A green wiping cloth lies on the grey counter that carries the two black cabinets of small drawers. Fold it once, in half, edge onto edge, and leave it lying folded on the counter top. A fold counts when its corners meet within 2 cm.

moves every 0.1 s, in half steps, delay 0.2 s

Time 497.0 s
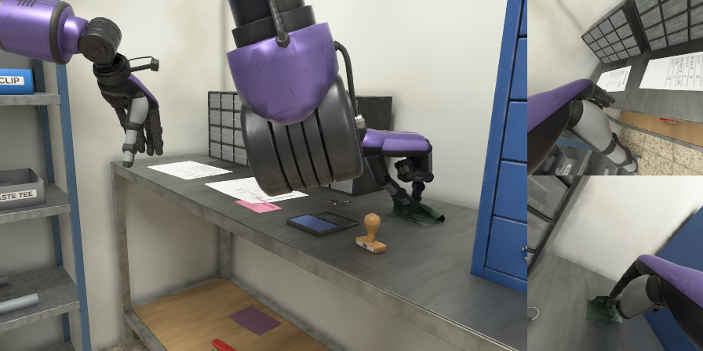C513 R596573499544589510587455521000t527572716i529597718m512579610r483575598l461574589e511518359 L414554542500600500488500401168t526519716i537318718m507317719r478316713l451319680e291456479

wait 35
R502500500499498504500
R504500503497494508500
R507500505496492512500
R511502506496490514500
R513502506496488516500
R511502506496488518500
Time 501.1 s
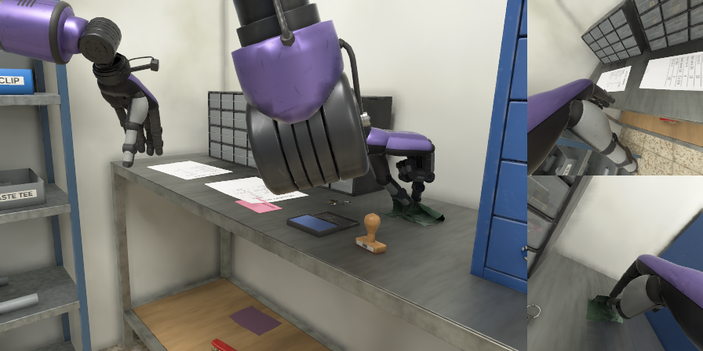C513 R596573500539592510588460525000t527571716i529597718m512579610r483575598l461574589e513517359 L414554542500600500488500401168t526519716i537318718m507317719r478316713l451319680e291456479

R511502506496490518500
R511500508496490518500e537482536
R509502507496488518500
R511502506496488516500
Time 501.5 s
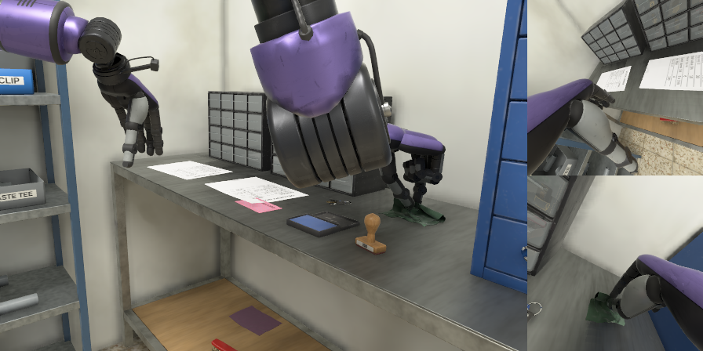C513 R598575502527596508590472533000t527571716i529597718m512579610r483575598l461574589e519515360 L414554542500600500488500401168t526519716i537318718m507317719r478316713l451319680e291456479

R509502505498492514500
R508498503499494510500
hold
hold
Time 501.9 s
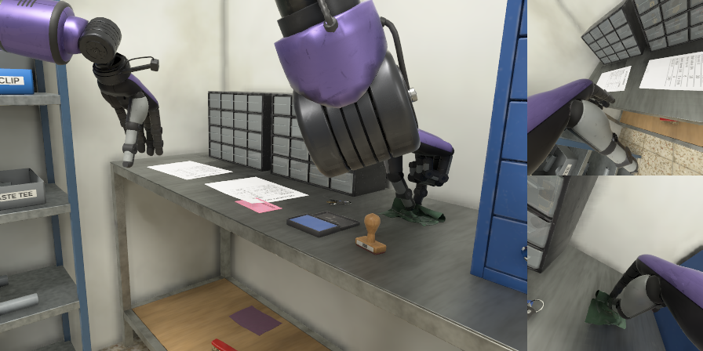C513 R600577504514599506590485542000t527571716i529596718m512579610r483575598l461574589e528511362 L414554542500600500488500401168t526519716i537318718m507317719r478316713l451319680e291456479

hold
hold
hold
hold
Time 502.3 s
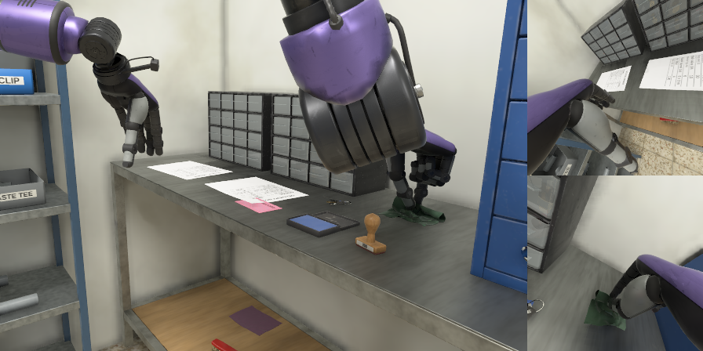C513 R600576504513599506589486543000t527571716i529596718m512579610r483575598l461574589e528511362 L414554542500600500488500401168t526519716i537318718m507317719r478316713l451319680e291456479

hold
hold
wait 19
R497496495503502496500
R493490493505504493500
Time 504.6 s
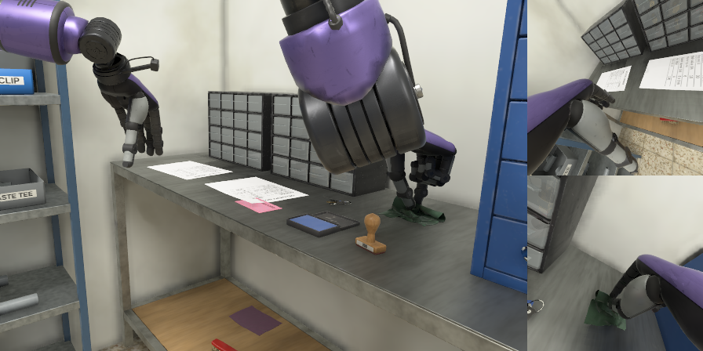C513 R600576504513599506589486542000t527571716i529596718m512579610r483575598l461574589e528511362 L414554542500600500488500401168t526519716i537318718m507317719r478316713l451319680e291456479

R485486490506506487500
R482482487507508481500
R480484487507508479500
R480484487507508481500
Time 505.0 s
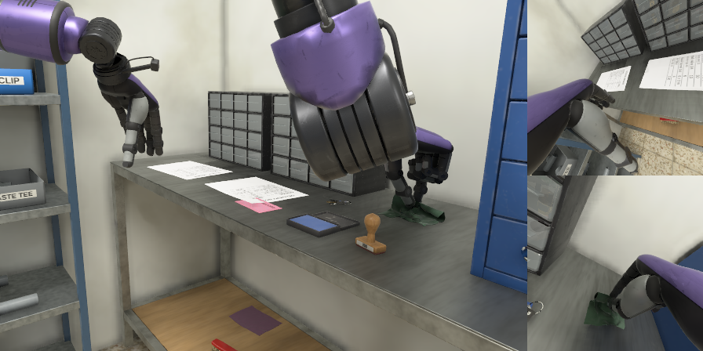C513 R598573503522597510589476538000t527571716i529597718m512579610r483575598l461574589e523514359 L414554542500600500488500401168t526519716i537318718m507317719r478316713l451319680e291456479

R480486487507510481500
R480486487507510481500
R478488485507508481500
R478486487507508481500
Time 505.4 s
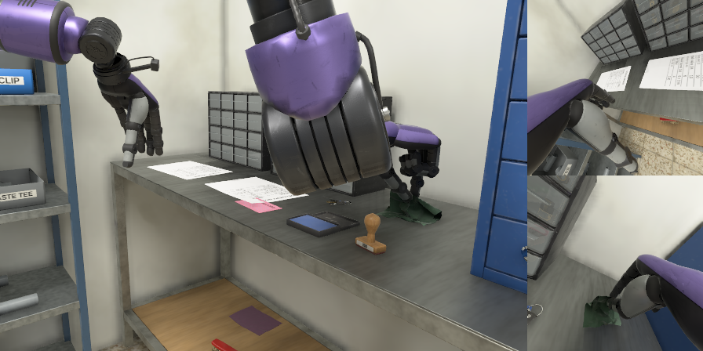C513 R595570500536592514587461530000t527572716i529597718m512579610r483575598l461574589e515517355 L414554542500600500488500401168t526519716i537318718m507317719r478316713l451319680e291456479

R475492490504506486500e478504527
R472498496e485502532
R472500498498502498500e485502534
R472500496e483502536
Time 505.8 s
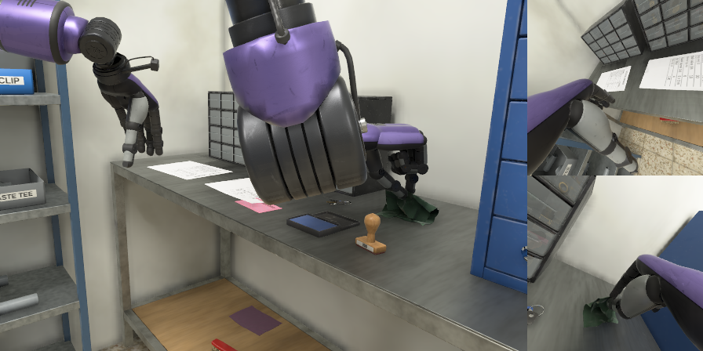C513 R591567499546587516584451525000t527572716i529597718m512579610r483575598l461574589e511519353 L414554542500600500488500401168t526519716i537318718m507317719r478316713l451319680e291456479

R472498496500502500500e483502534
R472498496500502500500
R470500496500502498500
R472500496
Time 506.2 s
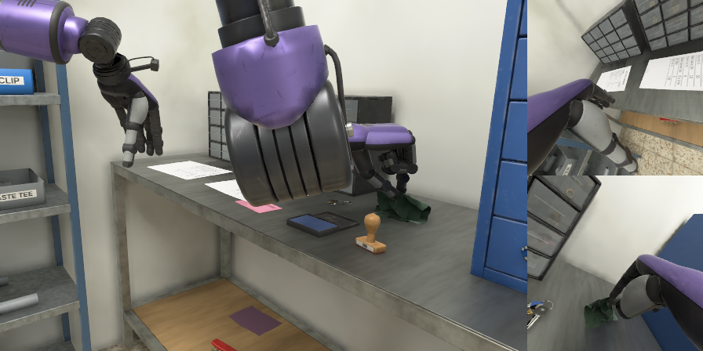C513 R585567499547587515584451524000t527572716i529597718m512579610r483575598l461574589e507519353 L414554542500600500488500401168t526519716i537318718m507317719r478316713l451319680e291456479

R472500498500502498500
R474498496
R478498497500502500500
R482498496
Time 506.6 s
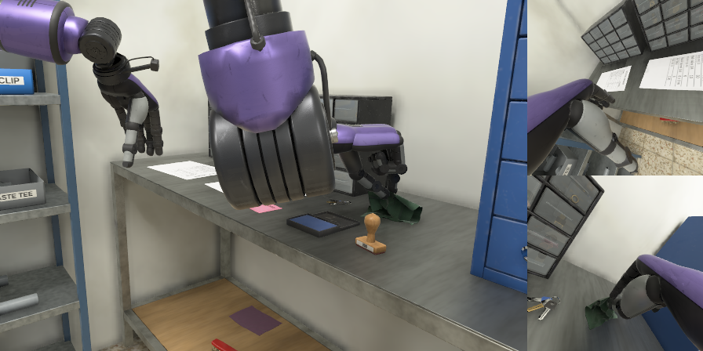C513 R579567498549586515583449523000t527572716i529597718m512579610r483575598l461574589e502521353 L414554542500600500488500401168t526519716i537318718m507317719r478316713l451319680e291456479

R490498499
hold
hold
hold
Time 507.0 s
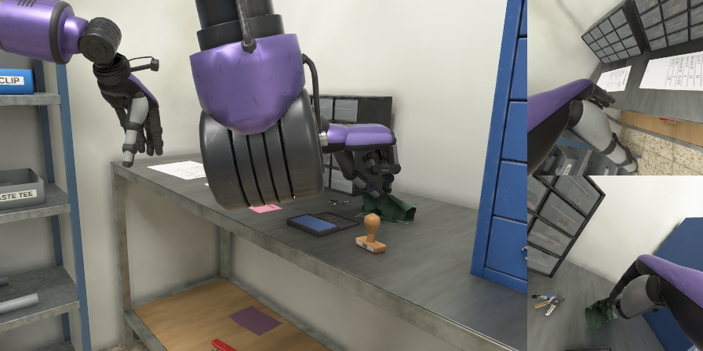C513 R576567498548586514583450522000t527572716i529597718m512579610r483575598l461574589e501521353 L414554542500600500488500401168t526519716i537318718m507317719r478316713l451319680e291456479

hold
hold
hold
hold
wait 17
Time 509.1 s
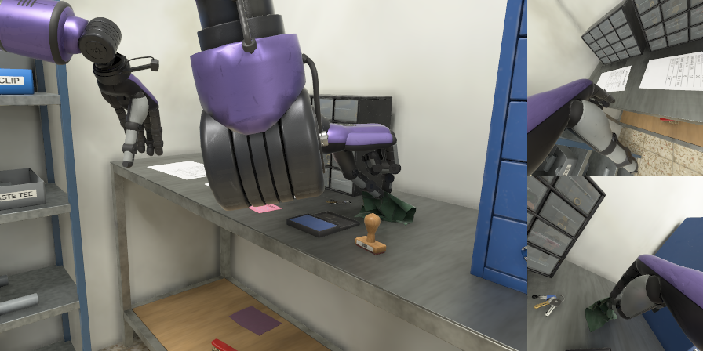C513 R576567498548586514584450522000t527572716i529597718m512579610r483575598l461574589e501521354 L414554542500600500488500401168t526519716i537318718m507317719r478316713l451319680e291456479

hold
hold
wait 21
R496498499500502500500e513496536
R492498503500502502500e518494541
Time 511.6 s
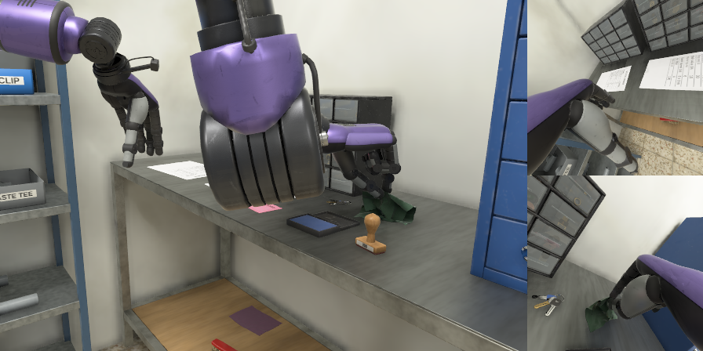C513 R576567498548586514584450522000t527572716i529597718m512579610r483575598l461574589e501521354 L414554542500600500488500401168t526519716i537318718m507317719r478316713l451319680e291456479

R487496506497504506500e516492547
R483496506497504508500e511492552
R481496505497506508500e498496554
R479496505497506508500e490498553
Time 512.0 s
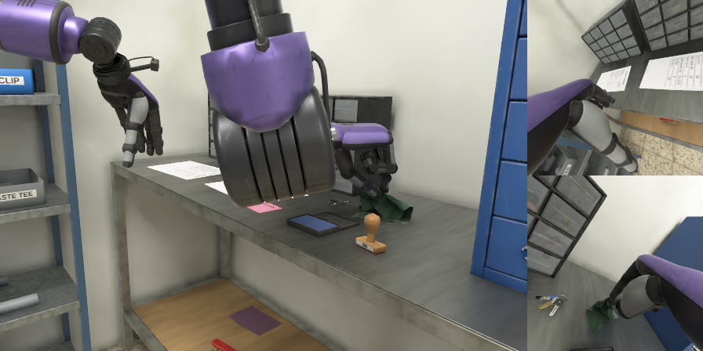C513 R574567499547587513585452521000t527572716i529597718m512579610r483575598l461574589e504520355 L414554542500600500488500401168t526519716i537318718m507317719r478316713l451319680e291456479

R479496503497506508500e495496552
R480496501497506508500e502494547
R480498499497504508500e506492545
R478498497497504508500e506492543
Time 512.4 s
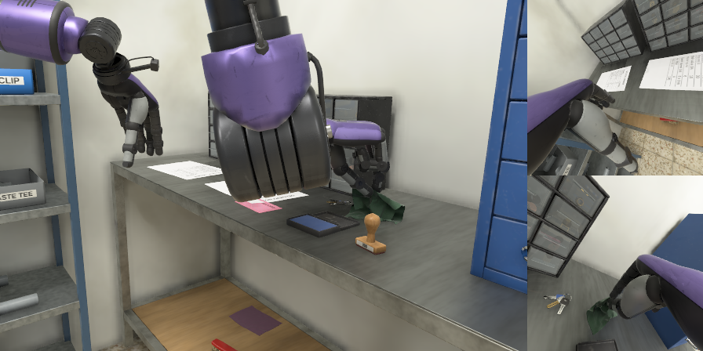C513 R569567500542590509588457517000t527572716i529597718m512579610r483575598l461574589e503520361 L414554542500600500488500401168t526519716i537318718m507317719r478316713l451319680e291456479

R480498495497506508500e498494542
R480498495499506508500e490496543
R481498493499506508500
R481498491497504508500
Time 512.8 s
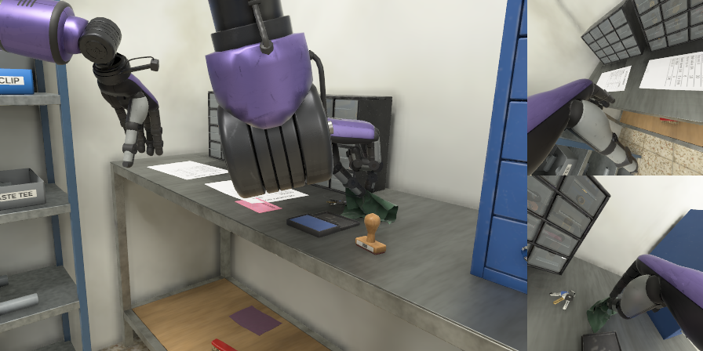C513 R565567500539592507591461515000t527572716i529597718m512579610r483575598l461574589e504520363 L414554542500600500488500401168t526519716i537318718m507317719r478316713l451319680e291456479

R483498492497504506500e497496538
R489498494497504504500e509492538
hold
hold
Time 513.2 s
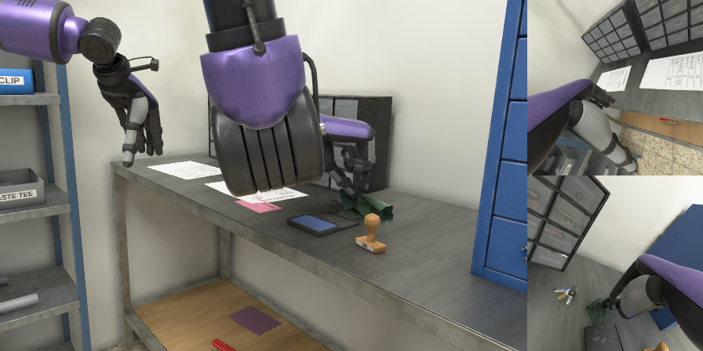C513 R561567498535594504593465512000t527572716i529597718m512579610r483575598l461574589e503520365 L414554542500600500488500401168t526519716i537318718m507317719r478316713l451319680e291456479

hold
hold
hold
hold
hold
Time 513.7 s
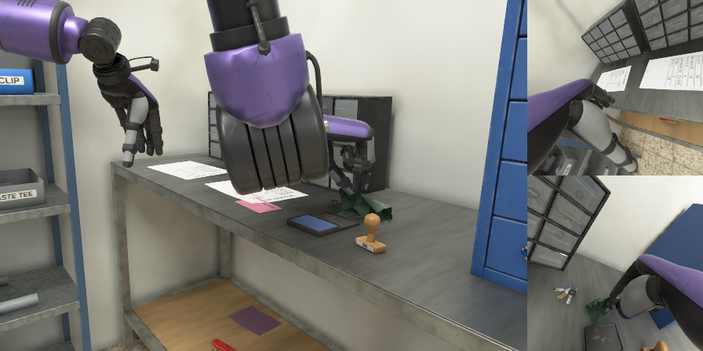C513 R561567498534594504593466512000t527572716i529597718m512579610r483575598l461574589e503519365 L414554542500600500488500401168t526519716i537318718m507317719r478316713l451319680e291456479

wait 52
R501498494499494506500
R503496492496488512500
R510492489494482517500
R512490490491478523500
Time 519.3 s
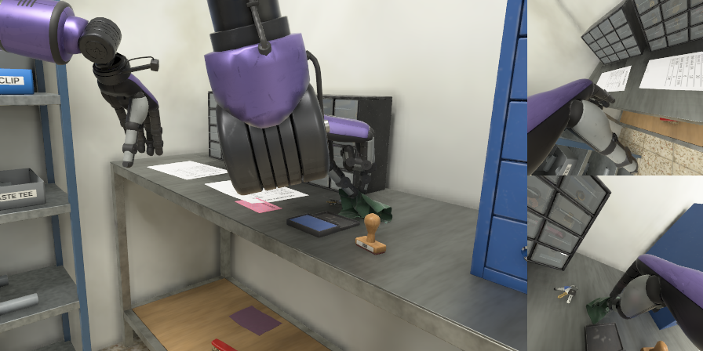C513 R561567498533594504593467514000t527572716i529597718m512579610r483575598l461574589e504519365 L414554542500600500488500401168t526519716i537318718m507317719r478316713l451319680e291456479

R512490490490476527500
R510490489490474525500
R508492489490474525500
R508492487490474525500
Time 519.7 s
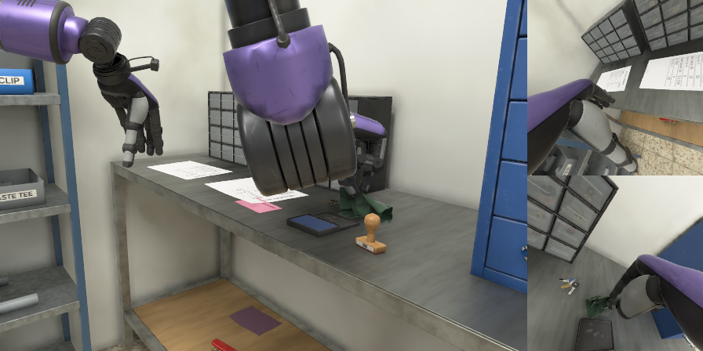C513 R561566496515599500594486532000t527572716i529597718m512579610r483575598l461574589e513517359 L414554542500600500488500401168t526519716i537318718m507317719r478316713l451319680e291456479

R510492489490476525500
R510494489490476525500e551478527
R507496491490476527500
R507496491490476525500
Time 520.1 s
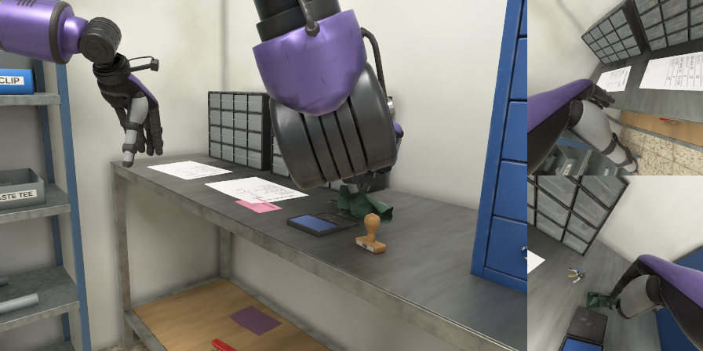C513 R562566494498600493586506550000t527572716i529597718m512579610r483575598l461574589e523514358 L414554542500600500488500401168t526519716i537318718m507317719r478316713l451319680e291456479

R507496491493482521500
R505496493496488516500
R503496494499494508500
hold
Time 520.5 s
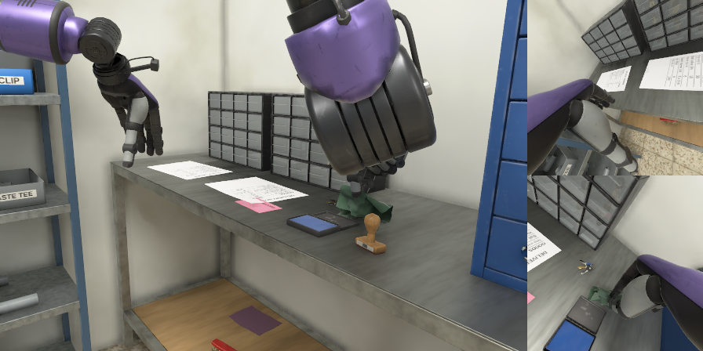C513 R562566492484598485575522562000t527572716i529597718m512579610r483575598l461574589e530510360 L414554542500600500488500401168t526519716i537318718m507317719r478316713l451319680e291456479

hold
hold
hold
hold
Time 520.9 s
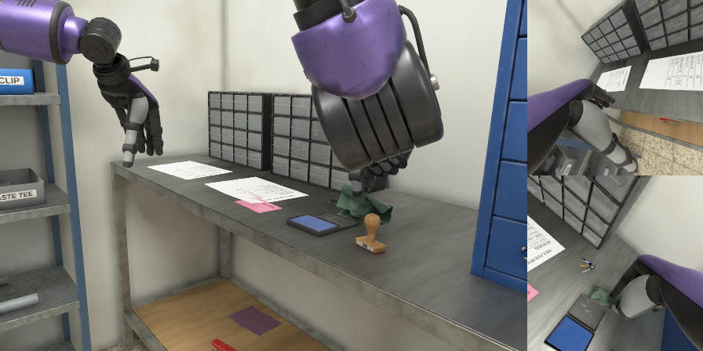C513 R562565492481597483573525564000t527572716i529597718m512579610r483575598l461574589e531510360 L414554542500600500488500401168t526519716i537318718m507317719r478316713l451319680e291456479

hold
hold
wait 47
R500500500502498500500
R500502502502496500500
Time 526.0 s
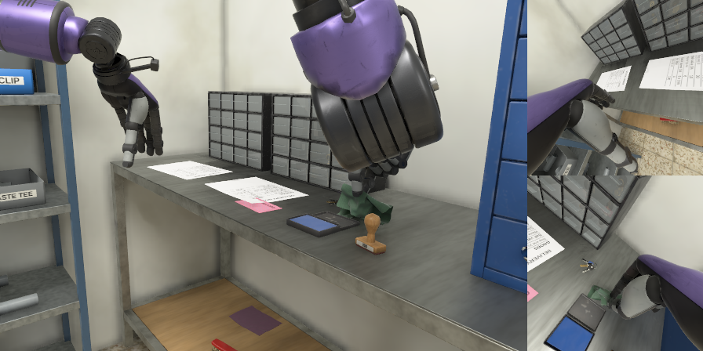C513 R562565492481597483573525564000t527572716i528597718m512579610r483575598l461574589e531510360 L414554542500600500488500401168t526519716i537318718m507317719r478316713l451319680e291456479

R499506504500492498500
R499506506500490498500
R499506508502490498500
R501506506504492501500
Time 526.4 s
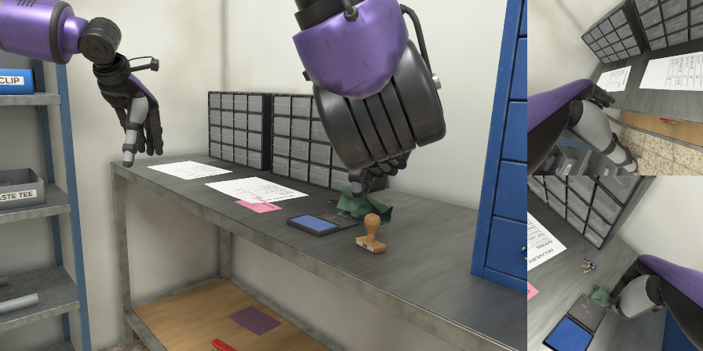C513 R562566493483597483570524567000t527572716i528597718m512579610r483575598l461574589e532509360 L414554542500600500488500401168t526519716i537318718m507317719r478316713l451319680e291456479

R501508504502492500500
R501508506502490498500
R499506506504490499500
R499506506504490499500
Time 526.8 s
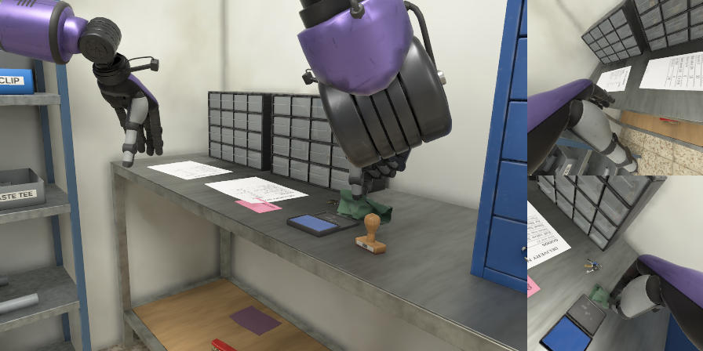C513 R562568495484597482565524572000t527572716i528597718m512579610r483575598l461574589e533509361 L414554542500600500488500401168t526519716i537318718m507317719r478316713l451319680e291456479

R499508506504492501500
R501508504502492500500
R501506504502492498500
R502502502
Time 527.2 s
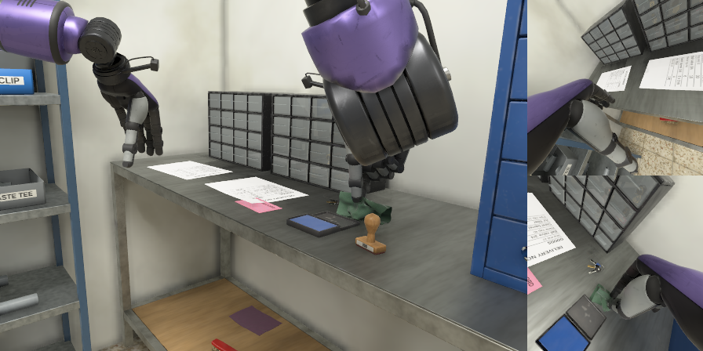C513 R562570497486597482560523577000t527572716i528597718m512579610r483575598l461574589e535508361 L414554542500600500488500401168t526519716i537318718m507317719r478316713l451319680e291456479

R500500498502498500500
hold
hold
hold
